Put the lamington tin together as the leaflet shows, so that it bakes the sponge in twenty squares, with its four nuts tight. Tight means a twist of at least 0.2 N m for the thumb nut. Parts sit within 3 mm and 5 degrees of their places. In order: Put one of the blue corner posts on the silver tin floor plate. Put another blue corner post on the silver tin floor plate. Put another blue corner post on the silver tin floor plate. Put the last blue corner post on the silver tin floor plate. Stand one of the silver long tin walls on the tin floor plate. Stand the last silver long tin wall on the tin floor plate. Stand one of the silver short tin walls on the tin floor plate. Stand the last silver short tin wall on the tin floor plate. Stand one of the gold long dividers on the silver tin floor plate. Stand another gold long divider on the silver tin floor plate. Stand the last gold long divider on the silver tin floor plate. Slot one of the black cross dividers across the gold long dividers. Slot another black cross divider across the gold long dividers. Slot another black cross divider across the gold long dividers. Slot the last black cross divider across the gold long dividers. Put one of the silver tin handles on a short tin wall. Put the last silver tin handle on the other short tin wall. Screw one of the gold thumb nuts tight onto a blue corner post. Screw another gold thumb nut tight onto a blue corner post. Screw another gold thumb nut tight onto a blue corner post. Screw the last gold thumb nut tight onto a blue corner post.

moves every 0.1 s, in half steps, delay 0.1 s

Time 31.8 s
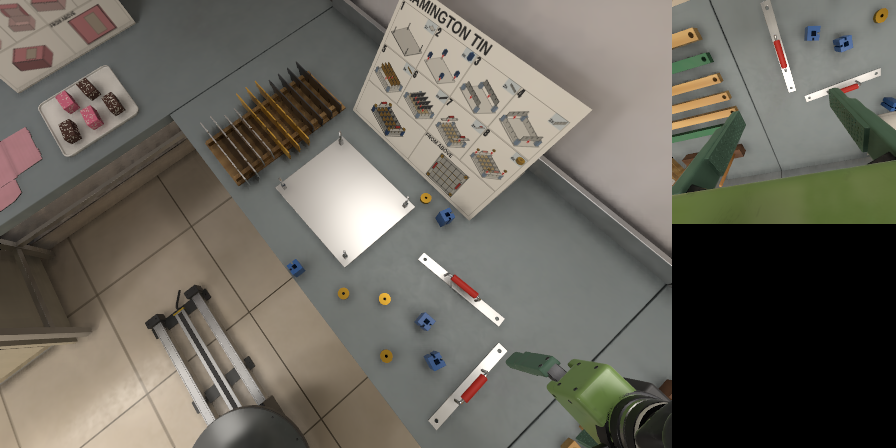C571 R560617228500600500437500577104e495469183

hold
B500502499
B500507498
B500514495
B500521493
B500528490
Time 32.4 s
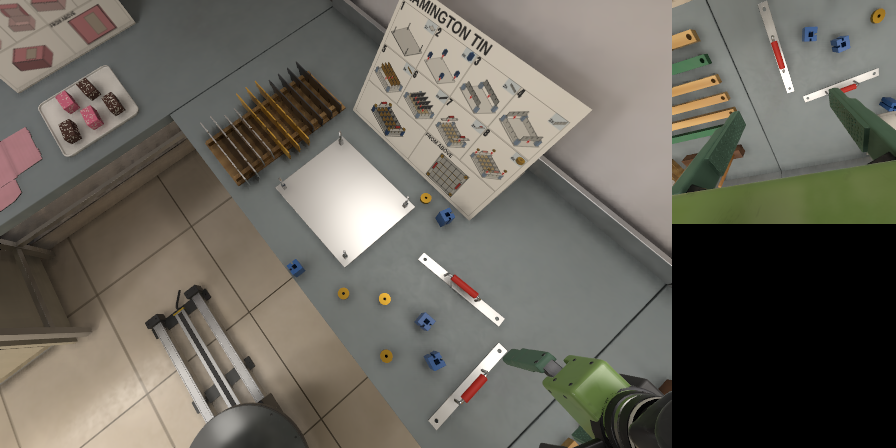C571 R559617229500600500437500578104e494469185

B500535488
B499541485
B498546484
B498551482
B498556480
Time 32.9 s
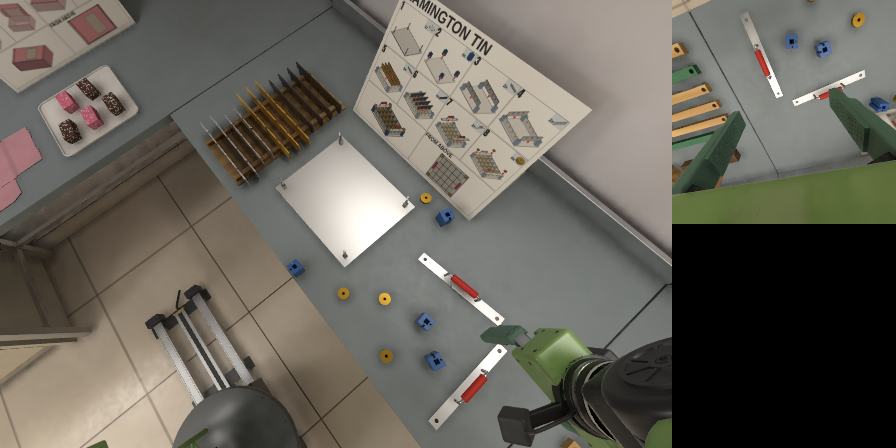C571 R551617236500600500442500581104e485469195

B496560479
B495563478
B494566477
B492568476
B491570475
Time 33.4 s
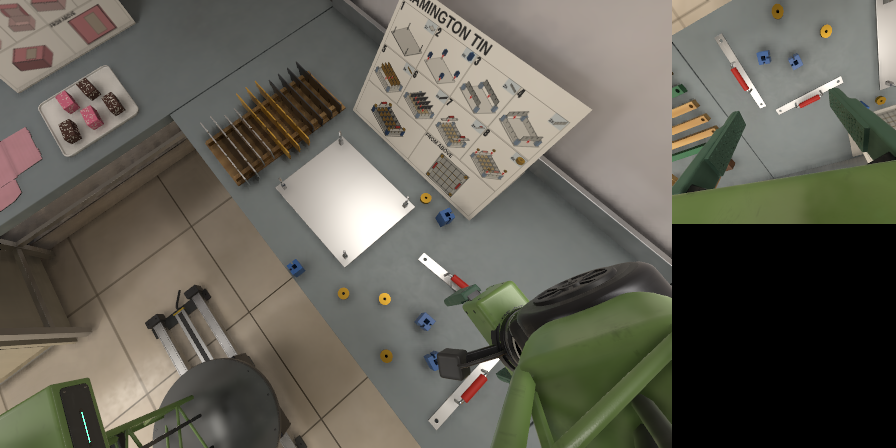C571 R537617249500600500449500586104e466469215

B490570475
B488569475
B487568476
B486566476
B485564477
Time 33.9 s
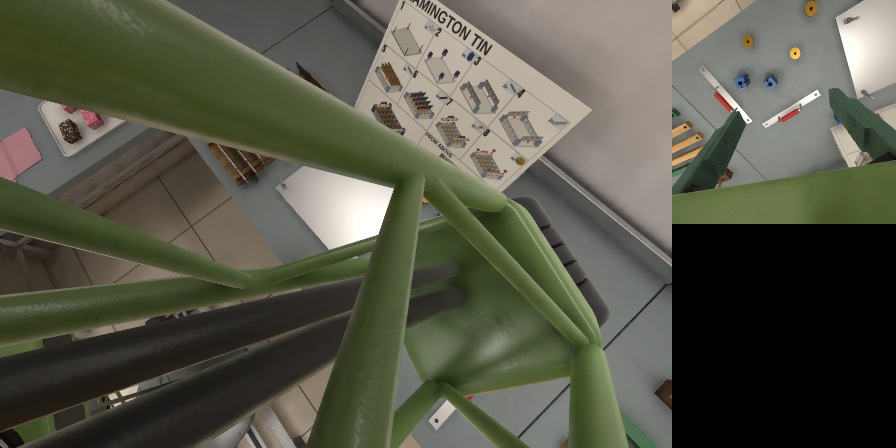C571 R520617261500600500457500590104e447469234

B485561478
B486557480
B486552481
B486546483
B487541484
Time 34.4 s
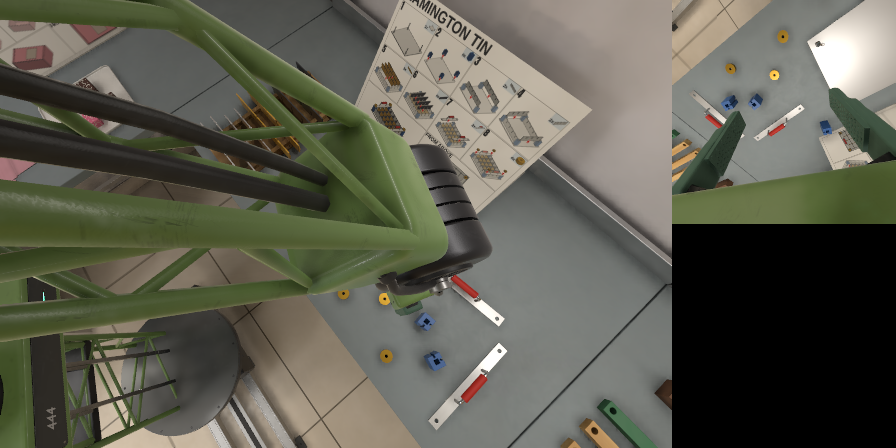C571 R507617270500600500464500593104e433469246

B488536487
B490530489
B492523491
B494516493
B496510496
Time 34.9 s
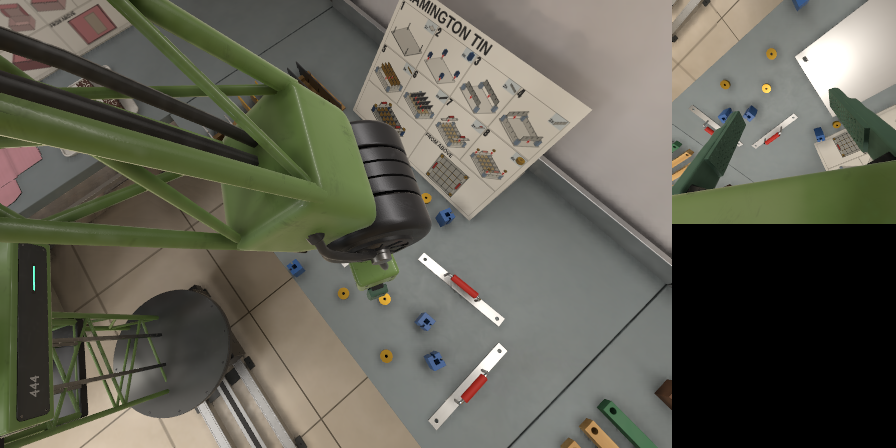C571 R499617275500600500468500595104e423469255

hold
hold
hold
hold
hold
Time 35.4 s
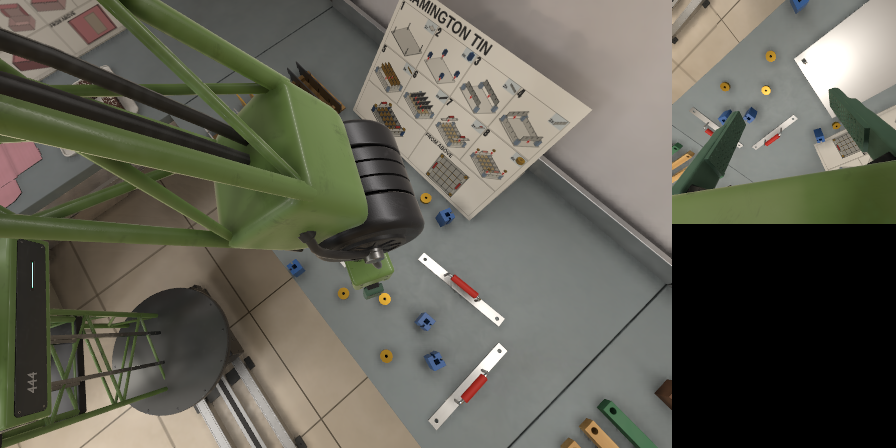C571 R498617275500600500468500595104e422469256

hold
R494506502500498500460
R487514501500496500460
R476526503500494500460
R465536505500492500460
R455548507500488500468
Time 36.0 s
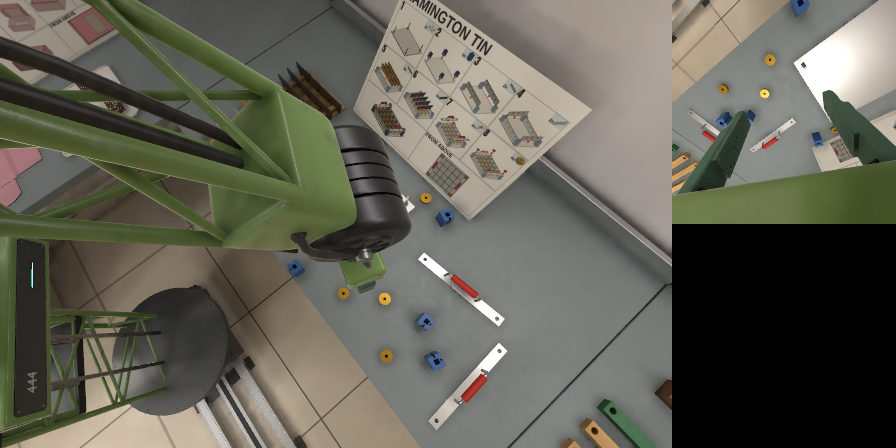C571 R494621276500600500465500594076e422469258

R445556506500486500500
R442560506500486500500
R442560508500486500500
R442560508500484500500
R442558508500484500500
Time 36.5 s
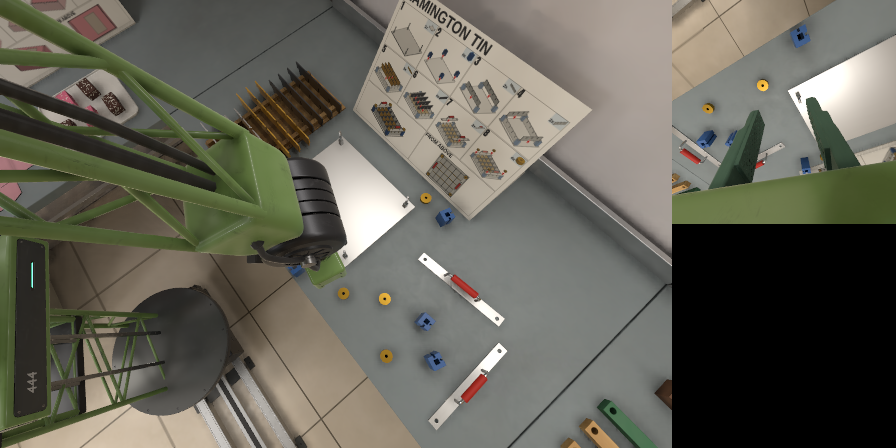C571 R481634277500600500454500589051e424472261

R443558507500486500500
R444558509500486500500
R452552507501486502500
R460542504501490502500
R473528503500494500500
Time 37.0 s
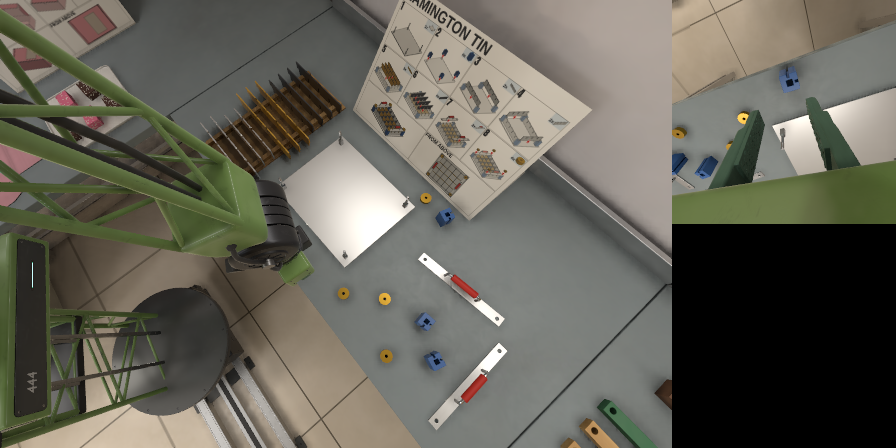C571 R465651280500600501442500581051e430479268

R481520503498496501500
hold
R497504499500498500500
R500500500
hold
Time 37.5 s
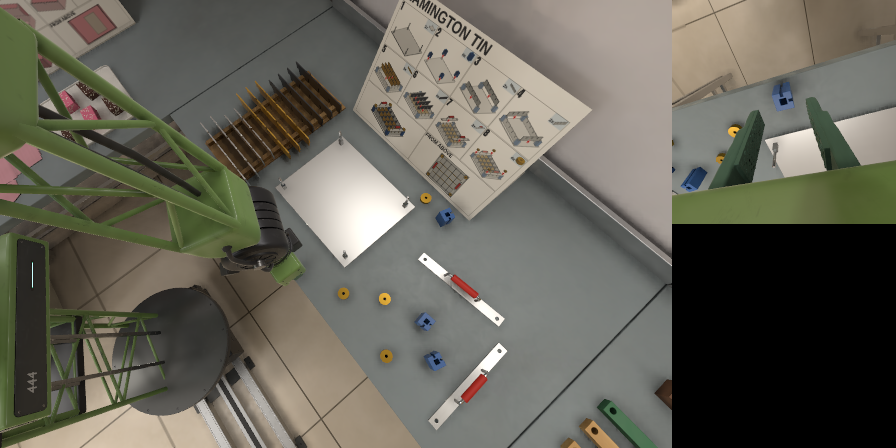C571 R462655280500600500439500579051e431480270

R500502500
R500512500
R503528501
R503550501
R503566501500502500500
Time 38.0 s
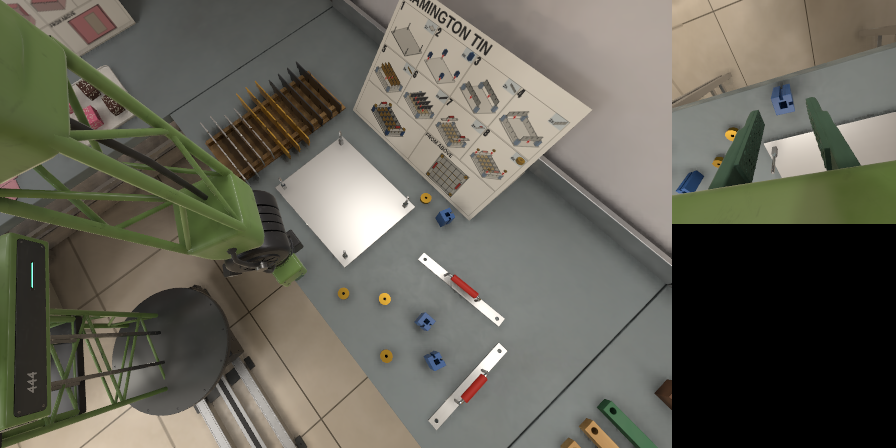C571 R462660280500600500439500579051e436485271

R503560501
R503540501
R500518500
R500506500
hold
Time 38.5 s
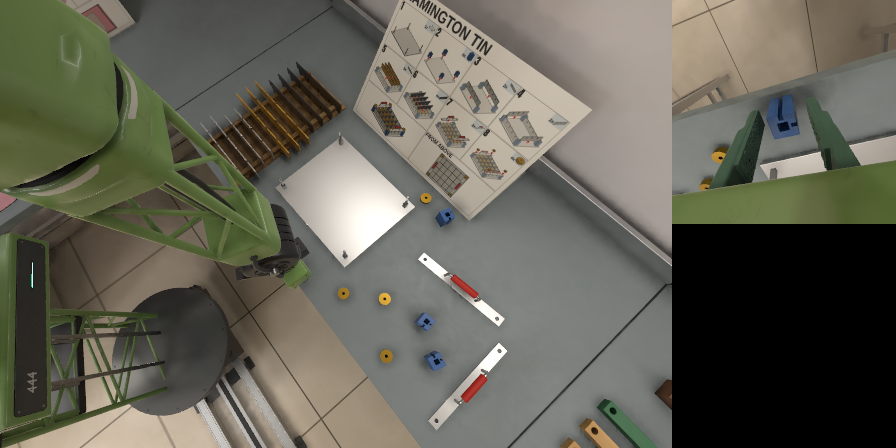C571 R463670280500600500440500580051e442493273

hold
R500500500500500500466
hold
hold
hold
hold
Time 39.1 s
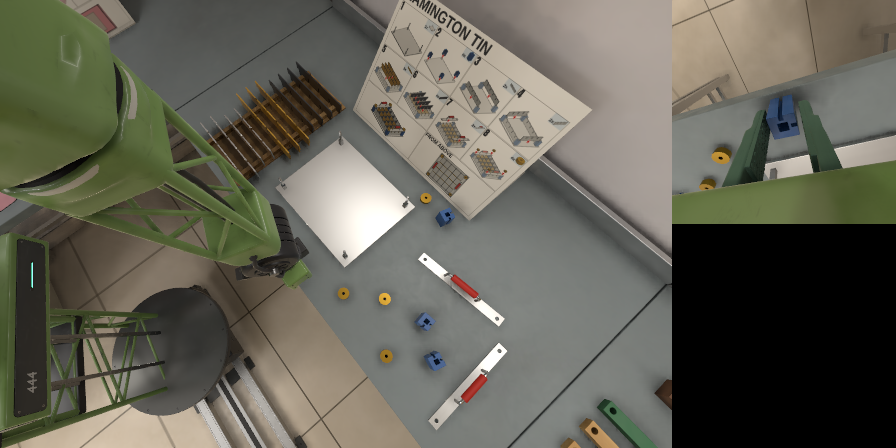C571 R463670280500600500440500580026e442493273

hold
hold
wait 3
R500490500
R500476500
R500456500
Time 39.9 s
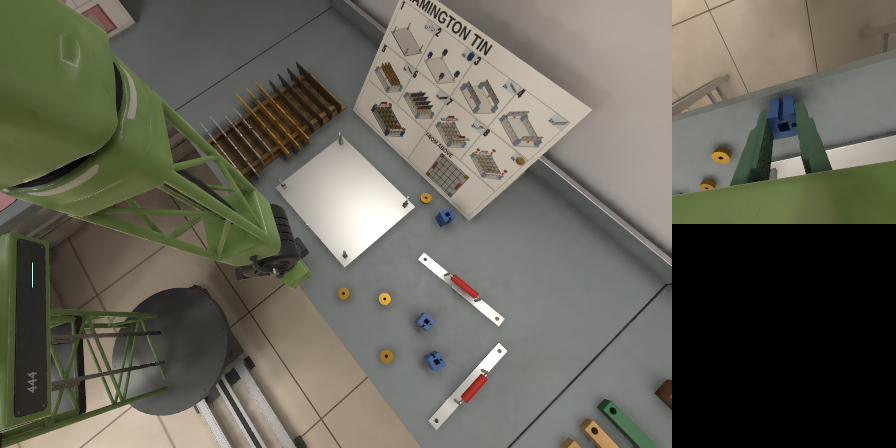C571 R463668280500600500440500580025e440491273

R501442502500498500500
R505424504
R514418508500498500500
R541438524
R569468539
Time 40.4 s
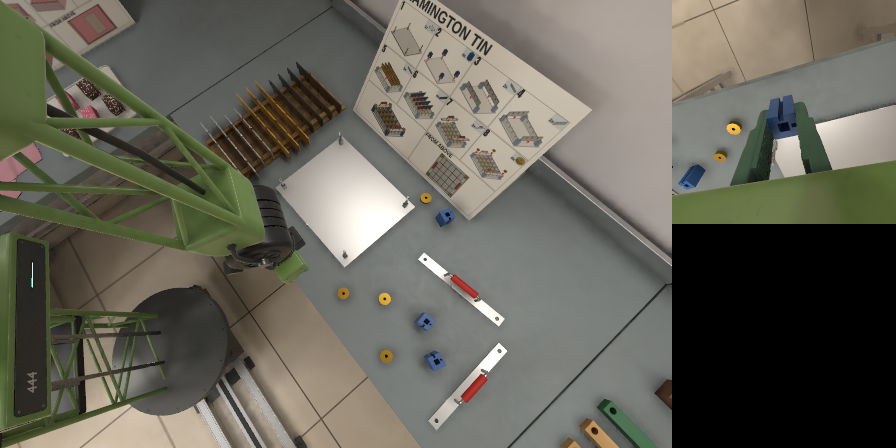C571 R465651281501600500439500579025e429478269

R583492549500498500500
R584500551500498500500
R584504551500498500500
R586506550
R584506547502498499500
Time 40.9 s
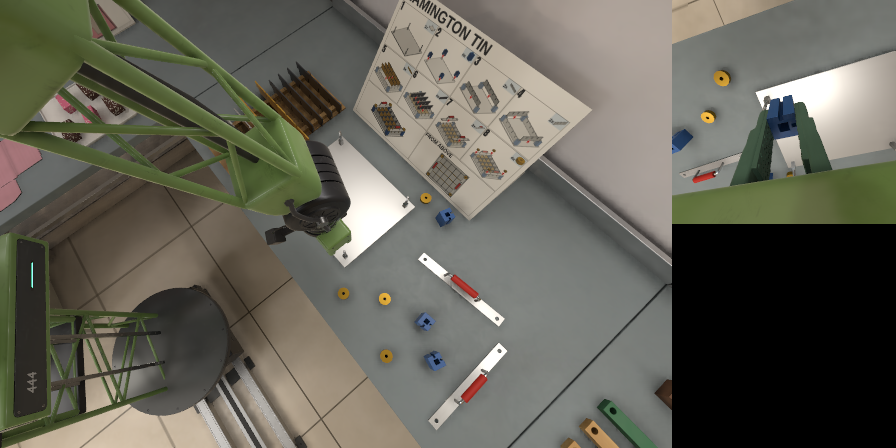C571 R487649294499600500438500578025e435486275

R584504547
R585506548
R585506548499498498500
R583506549
R580506549502498499500
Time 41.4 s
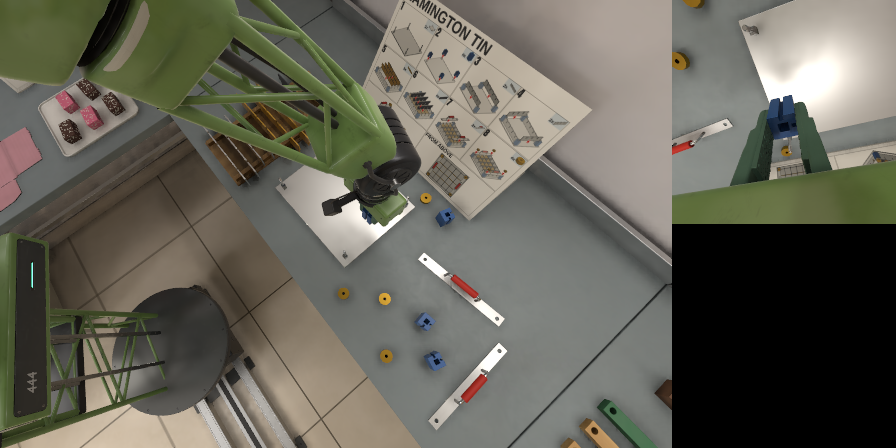C571 R507650306499600500437500577025e442495280

R570504543502498499500
R557504535
R541502524
R527502516
R514500508
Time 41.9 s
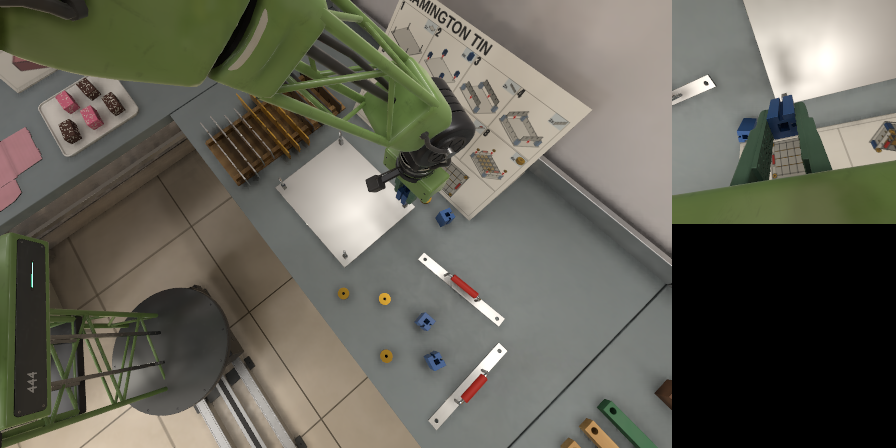C571 R525651317499600500436500577025e449507285

hold
hold
hold
R498504501
R499508503500498500500
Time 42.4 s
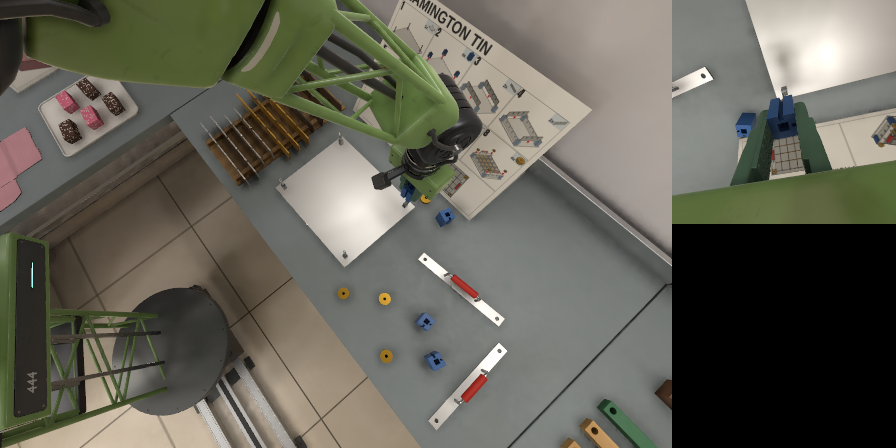C571 R526651317500600500436500577025e449508285

R499516503
R501522502
R500526500
R500528500
R500530500
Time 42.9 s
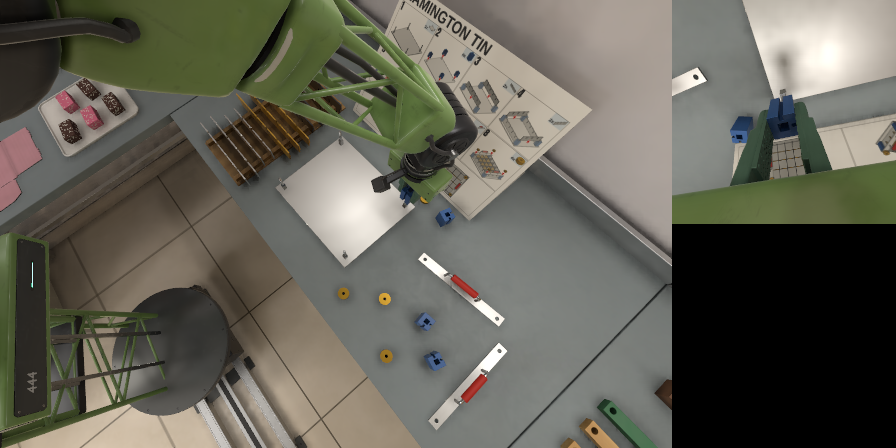C571 R526657318500600500435500576025e451512287

R500532500
R500532500
R500530500
R500526500
R500524500
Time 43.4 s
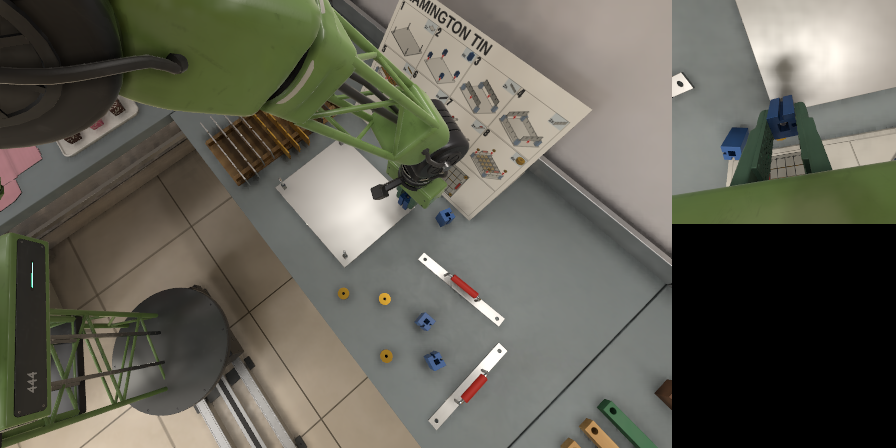C571 R526664318500600500435500576025e454516288

R500518500
R500512500
hold
hold
R498502501500500500521
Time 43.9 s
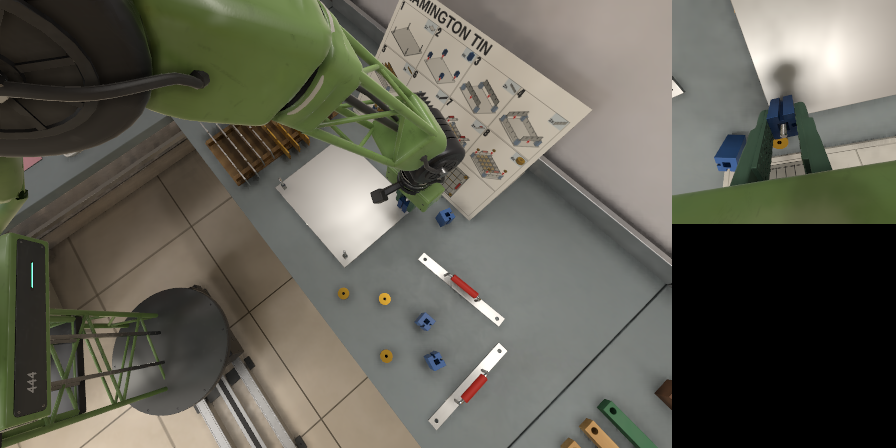C571 R526668318500600500435500576025e455519288

hold
hold
hold
hold
hold
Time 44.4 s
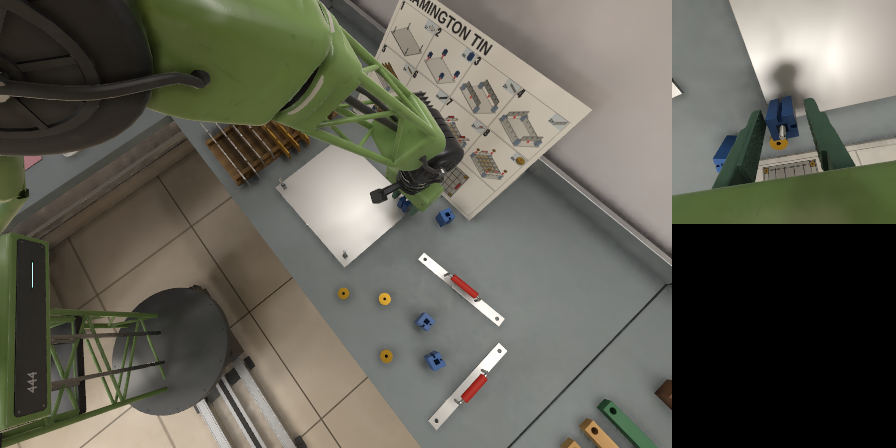C571 R526668318500600500435500576046e455519288

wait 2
R500490500
R500478500
R500462500
R502452499
R511440495500508500500
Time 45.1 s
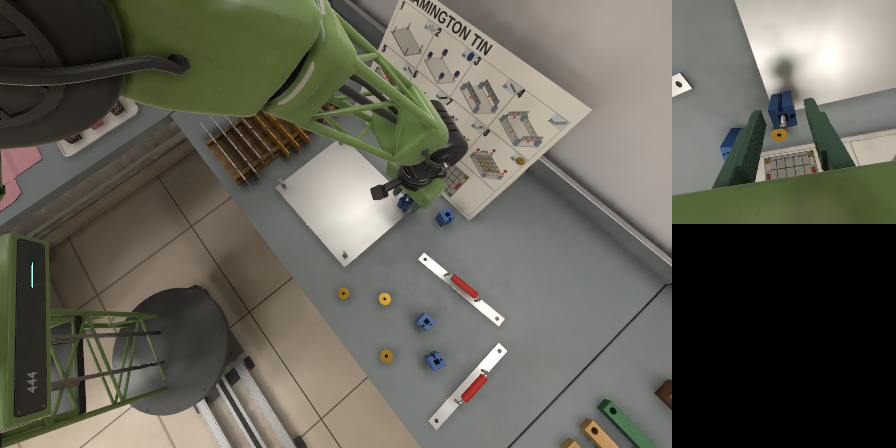C571 R526661318500600500435500576046e452514287

R522438491500516500500
R547462480500520500500
R568488474500524500500
R577506468500526500500
R573516470500524500500
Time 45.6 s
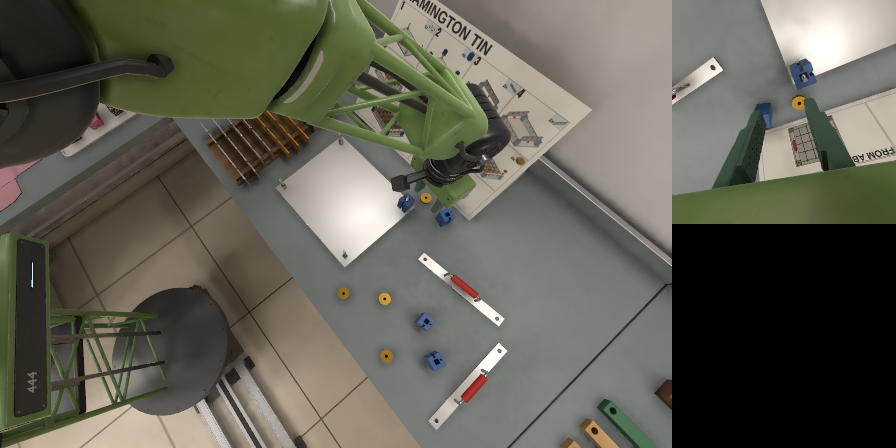C571 R537653313500600500449500586046e454513283

R554538478500520500500
R535562485500514500500
R515564493
R504554500
R498540501
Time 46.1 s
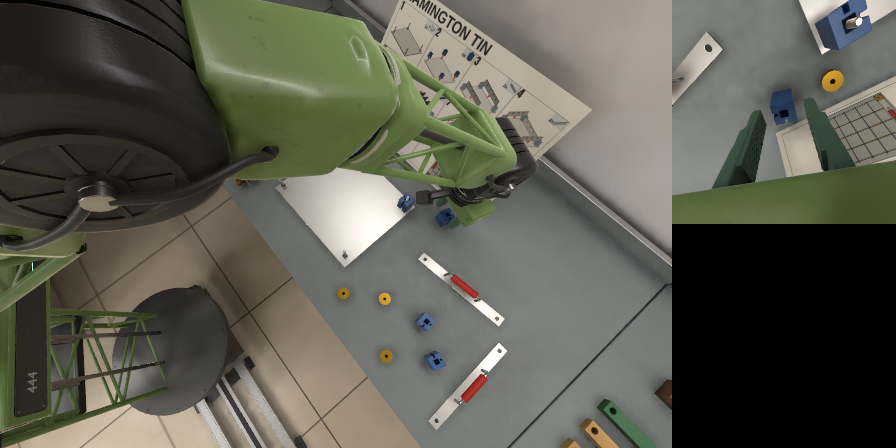C571 R548665309500600500460500592046e463527280

R500528500
R500512500
hold
hold
hold
R500500500500502500471
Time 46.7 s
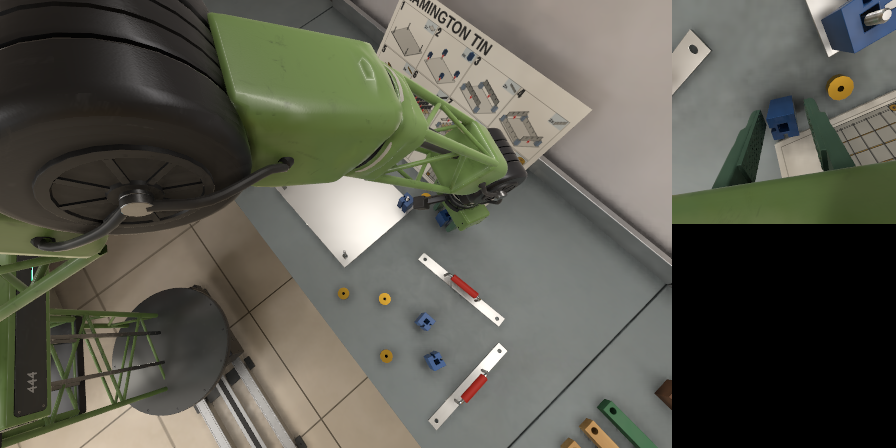C571 R548670309500600500460500592046e465531281

hold
R500500500500500500500
hold
hold
hold
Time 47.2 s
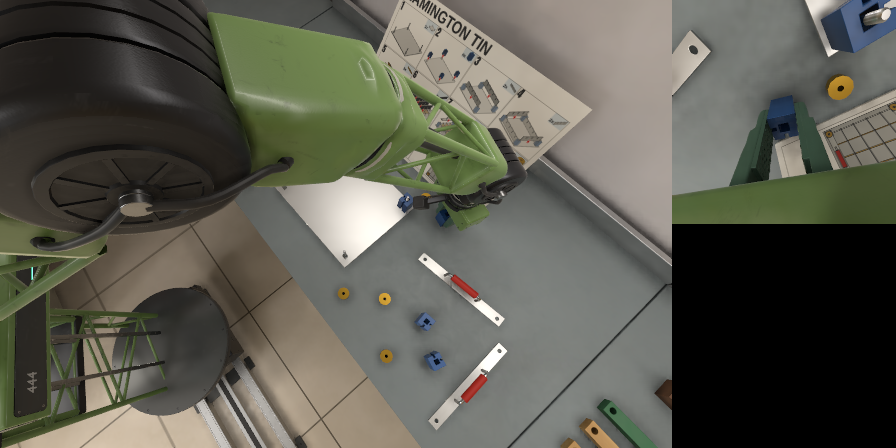C571 R548670309500600500461500592026e465531281

hold
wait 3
R500490500
R500476500
R501458502
R501442502
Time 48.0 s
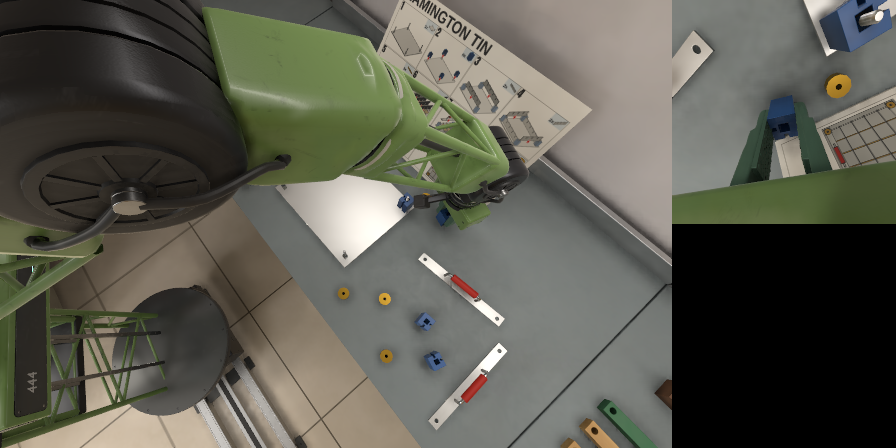C571 R548667309500600500461500592025e463528280

R500422500500498500500
R494412499500496500500
R470424505500494500500
R442450513500492500500
R423474520498492501500
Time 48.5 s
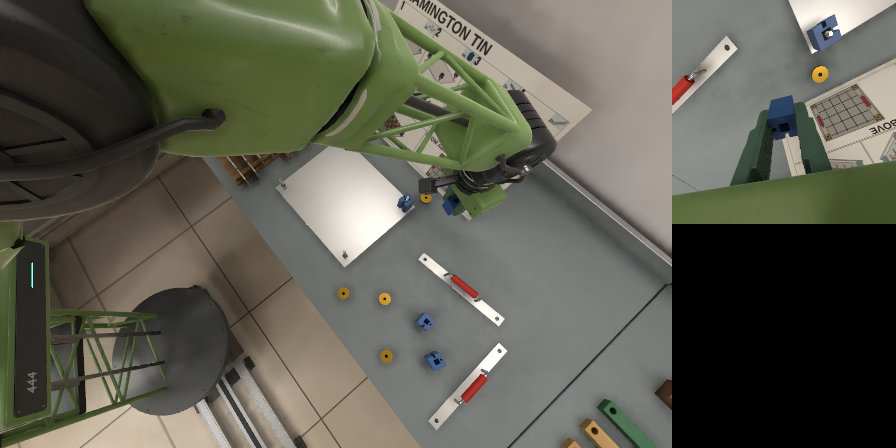C571 R544648310501600501458500591025e455513279

R413492519498492501500
R410504521501492502500
R405506522501492502500
R408504523500494500500
R406506524498494501500
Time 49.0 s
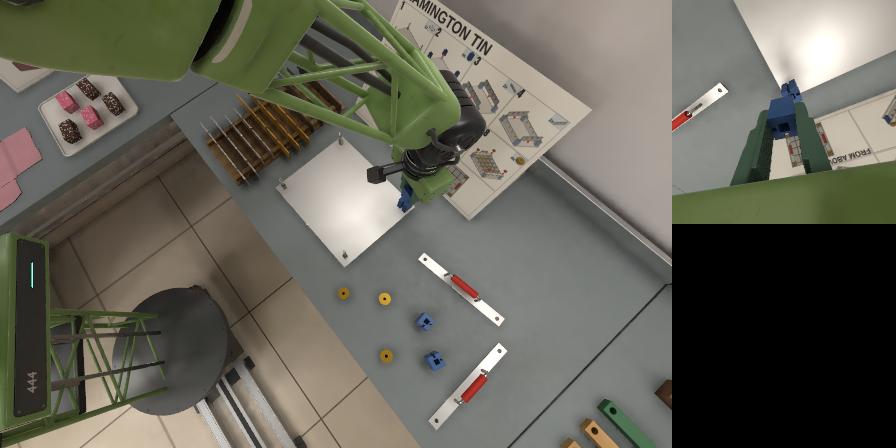C571 R523646315500600500452500587025e446502283

R408504523499492503500
R408506523501492502500
R408504523500492500500
R408506523500492500500
R409506524499492503500
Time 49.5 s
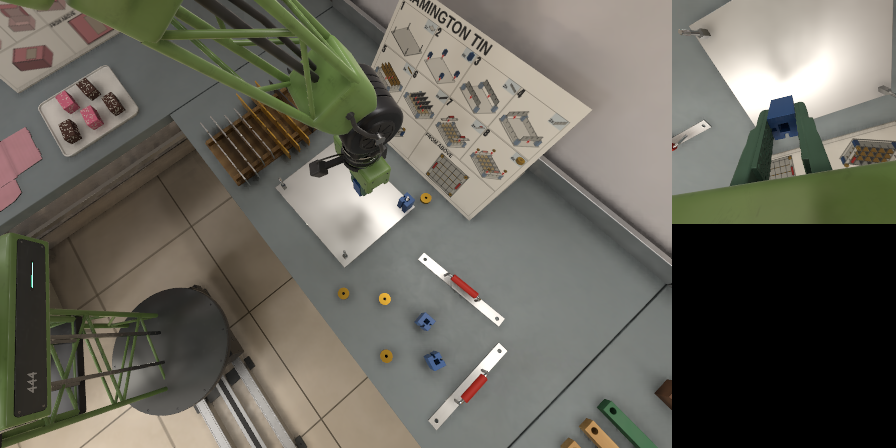C571 R495648321501600500445500583025e433491291

R408506523499492503500
R408506523500492500500
R408506523500494500500
R408506523500494500500
R411506523501492502500
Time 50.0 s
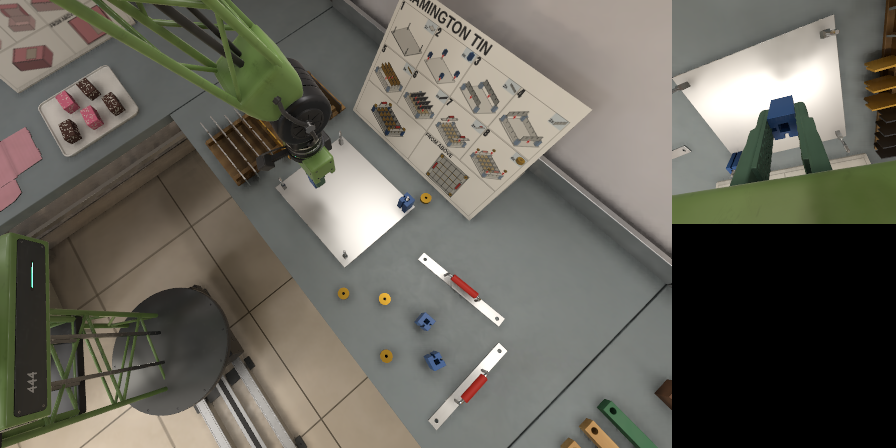C571 R471650327501600500440500580025e422485299

R422504518501492502500
R436502514
R454504510498496501500
R469502508
hold
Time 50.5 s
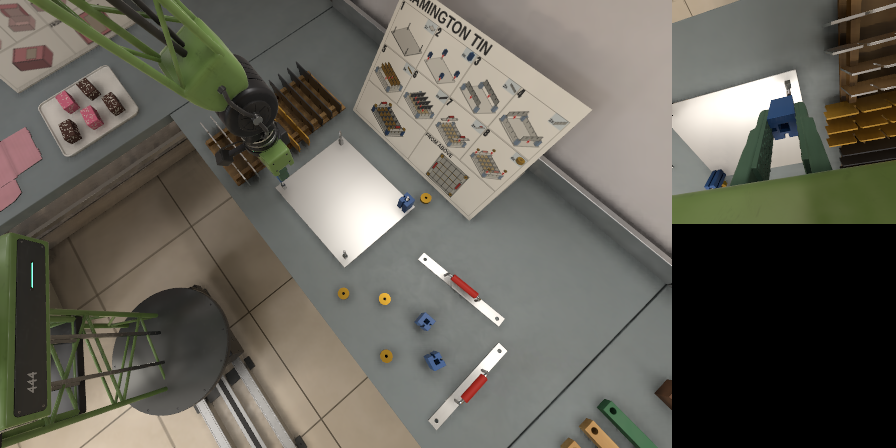C571 R453651332500600500435500576025e415482304

R497500502
R500500500
hold
R500500500
R500504500
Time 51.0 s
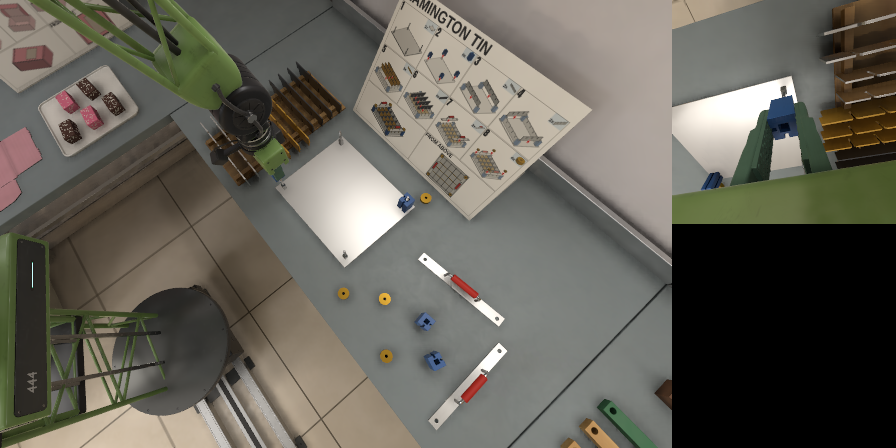C571 R452651332500600500435500576025e415482304

R500510500
R499518498
R499524498
R499532498
R500536500
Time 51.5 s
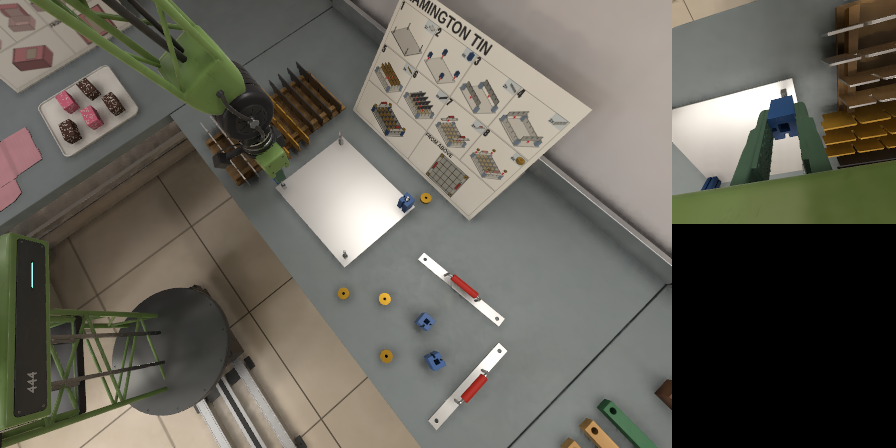C571 R452655332500600500435500576025e417485306

R502540499
R502540499
R500534500
R499530498
R499522498
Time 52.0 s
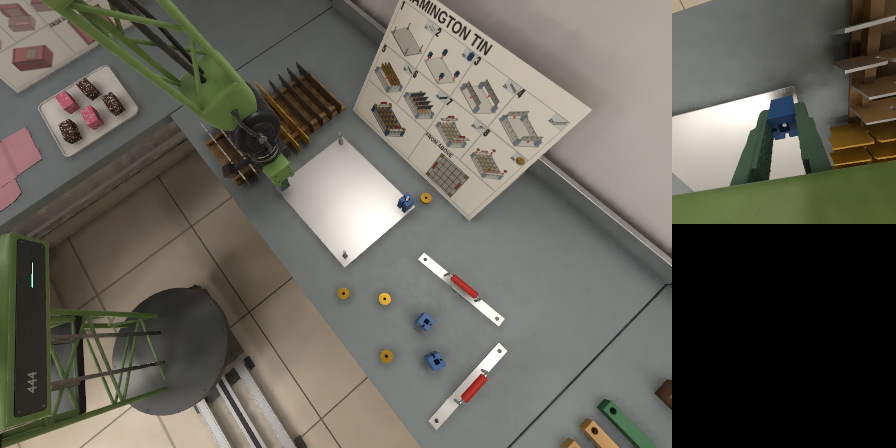C571 R452665332500600500435500576025e423493310

R499514498
R499506498500500500500
hold
hold
R499500498500500500521
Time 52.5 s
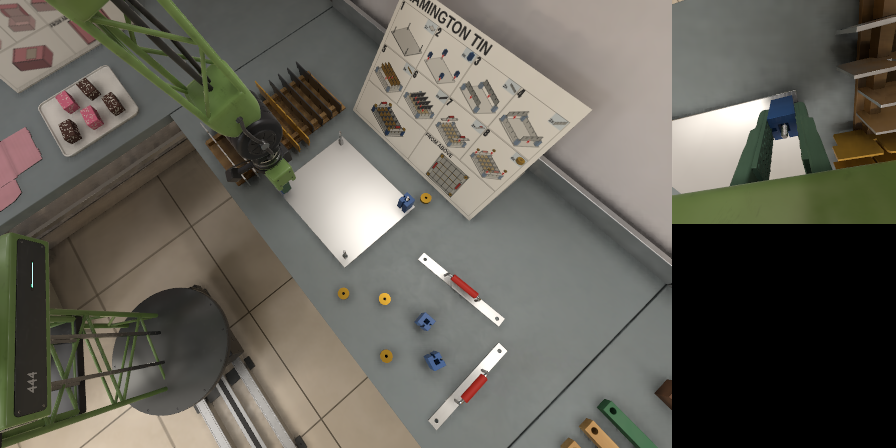C571 R452668332500600500435500576025e424495311

hold
hold
hold
hold
hold
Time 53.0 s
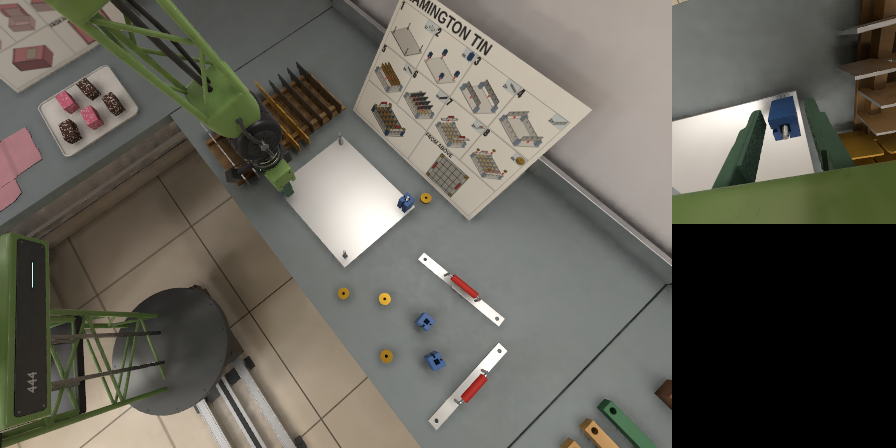C571 R452668331500600500435500576046e424495310

R500490500
R500478500
R500458500
R503444498
R517438482
R533444463
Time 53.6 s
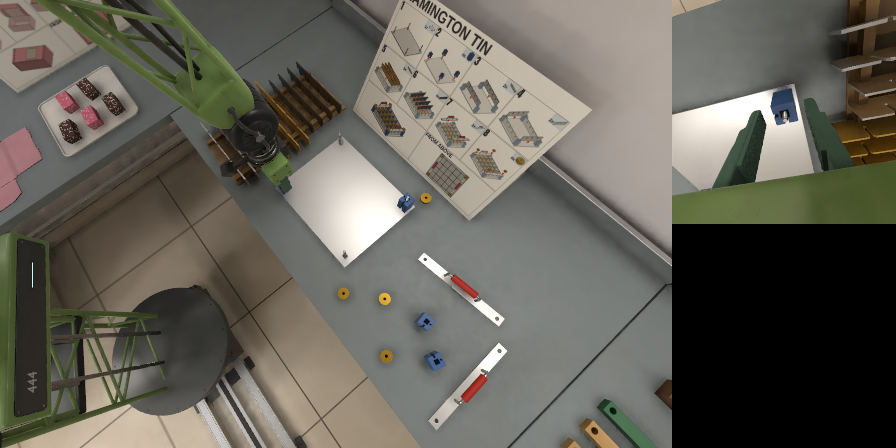C571 R453658331500600500435500576046e419486305

R550468440
R558488430
R564500425498504501500
R564502425500506500500
R564502425500508500500
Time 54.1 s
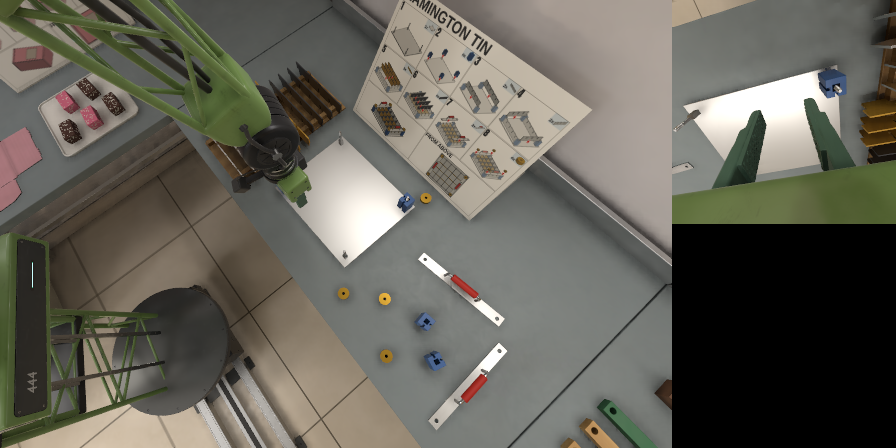C571 R467652314500600500436500577046e426484289

R562502426499508498500
R562500426499508498500
R562500426500508500500
R564502425500508500500
R562504426500508500500
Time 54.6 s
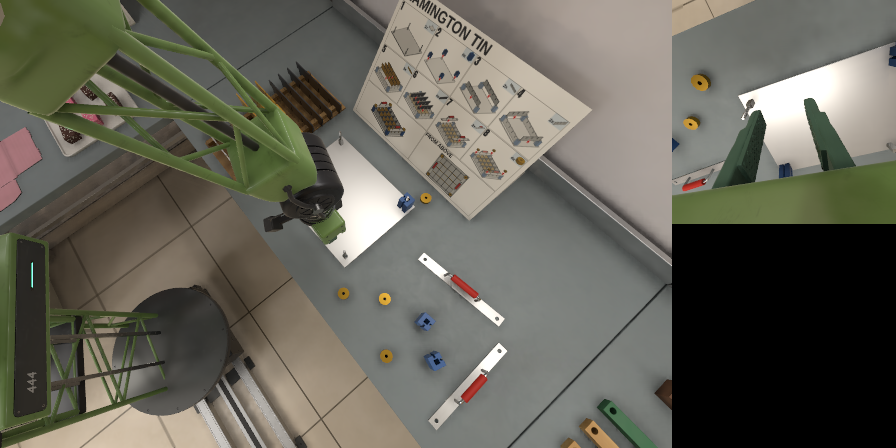C571 R484653294500600501442499582046e436487274

R560502427499508498500
R562502426499510498500
R563502427500510500500
R563502427500508500500
R565504426499508498500
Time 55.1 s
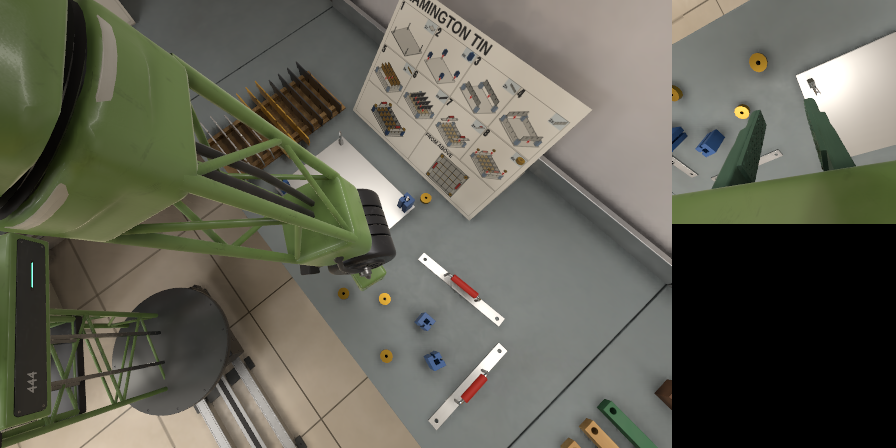C571 R500653274500600501449499586046e444491259

R564504425499508498500
R564502425500508500500
R564500425500508500500
R564502425499506498500
R564502425
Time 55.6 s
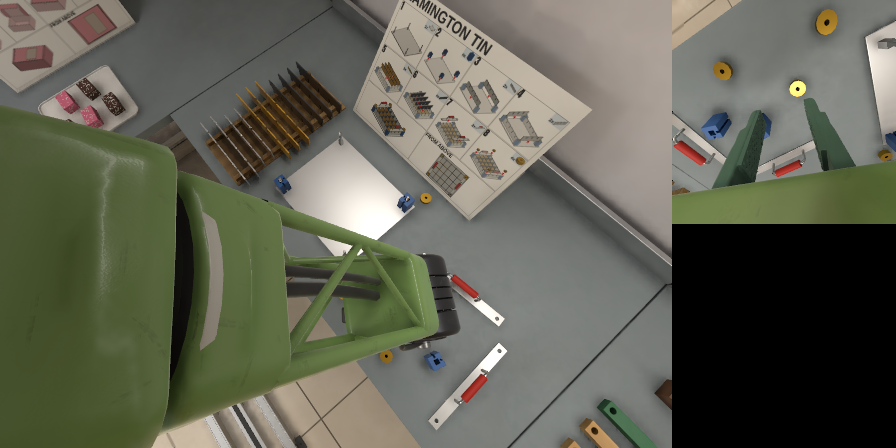C571 R516654256500600501455499589046e450496247

R564500425500502500500
R564504425
R554526435
R542546450
R523560473
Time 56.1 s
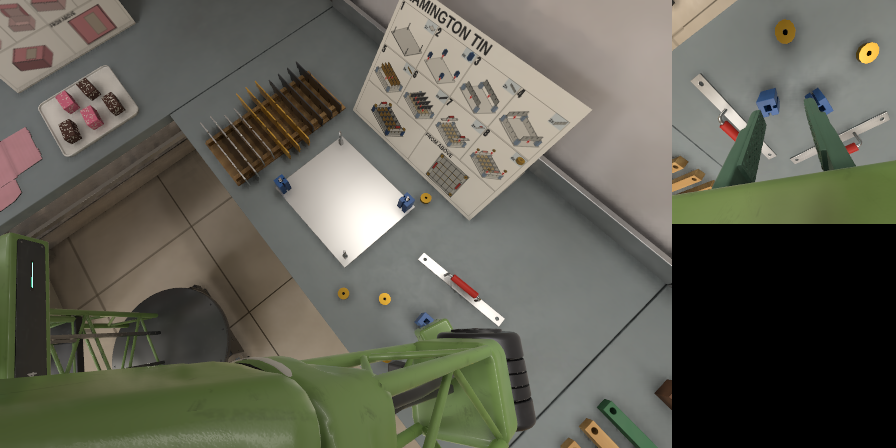C571 R533657235500600501457499590046e460507233

R510560489
R500548500
R498532501
R498516501
hold
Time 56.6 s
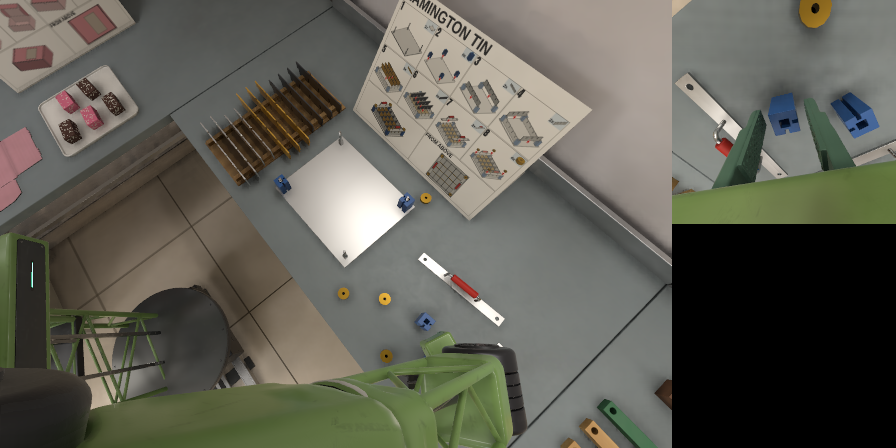C571 R535670233500600501457499590046e464515232

hold
R500498500500500500471
hold
R500500500
hold
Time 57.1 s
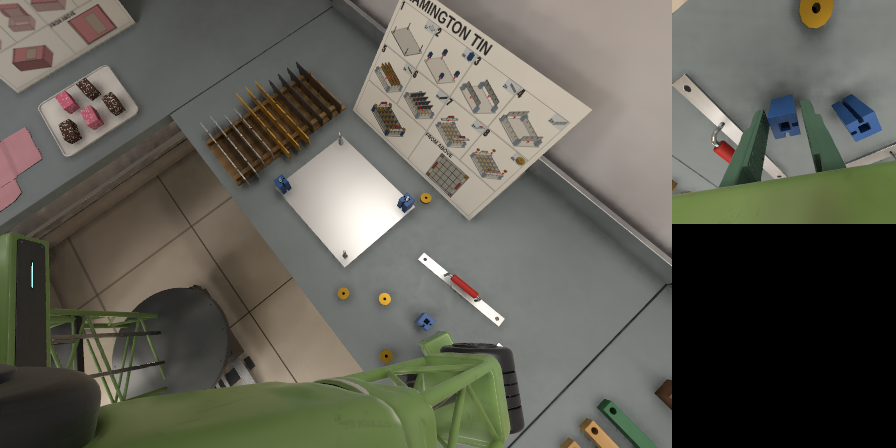C571 R535670233500600501457500590026e464515232

hold
hold
hold
hold
R500490500
R500476500
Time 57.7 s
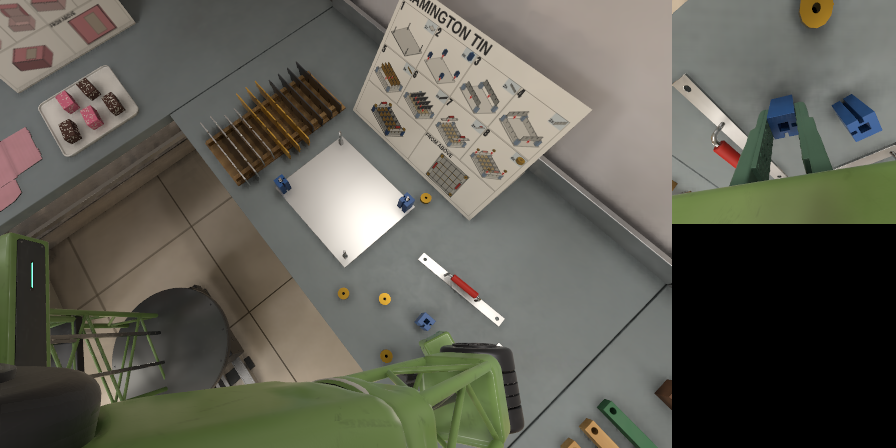C571 R535670233500600500457500590026e464515232

R500456500
R500442500
R500424500500496500500
R496412505500492500500
R479426527500492500500
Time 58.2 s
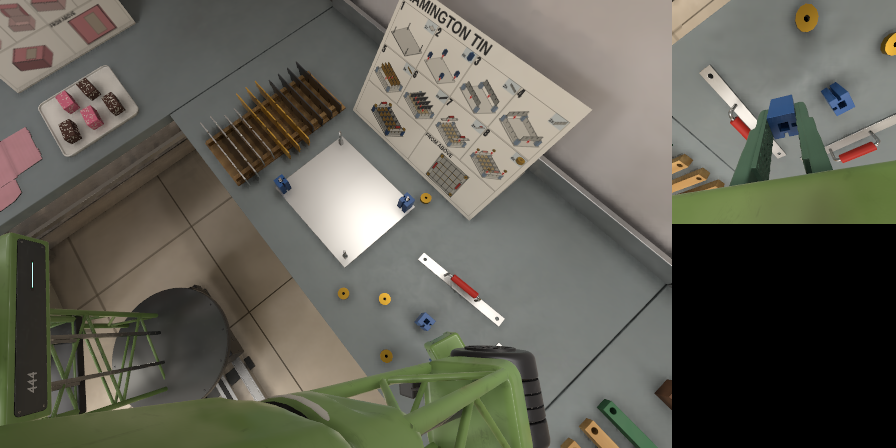C571 R535652233500600501454500589026e457503232

R459452552498492501500
R447480566498490501500
R439498572500490500500
R438508574501492502500
R438510574501492502500
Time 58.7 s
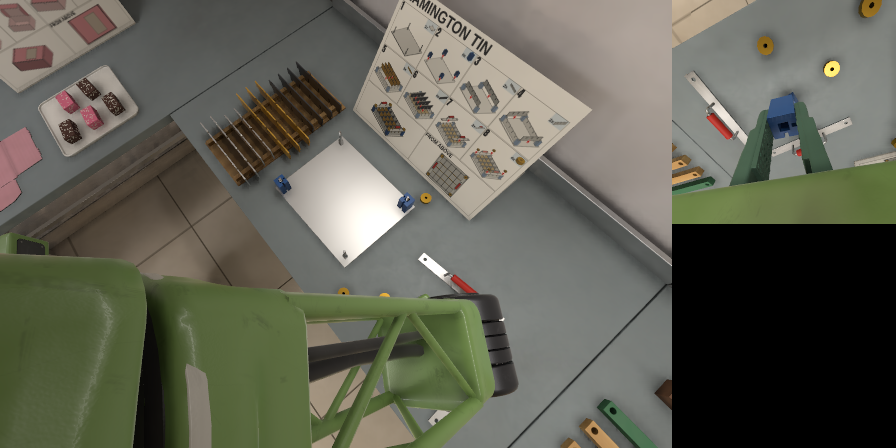C571 R522646248500600500448500585026e450494241

R440508573500492500500
R438508574500492500500
R436508575501492502500
R438510574501492502500
R440508573500490500500
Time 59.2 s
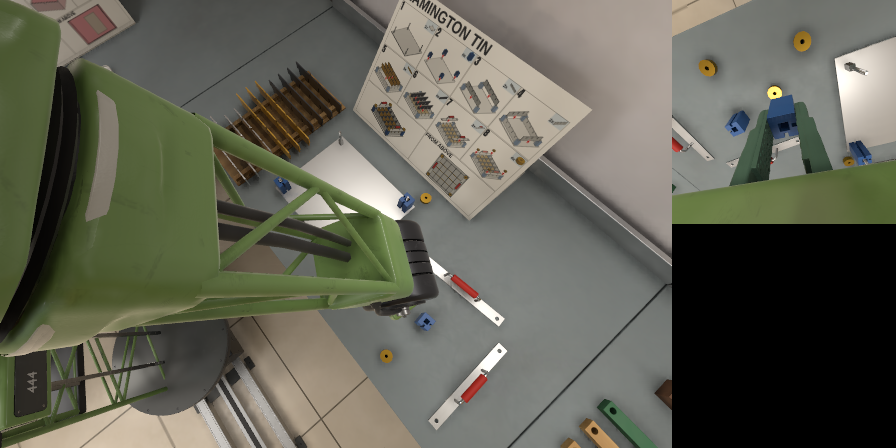C571 R504649270500600500441500581026e443489257

R441508572500490500500
R448508564
R456506551501494502500
R470504538
R480502524
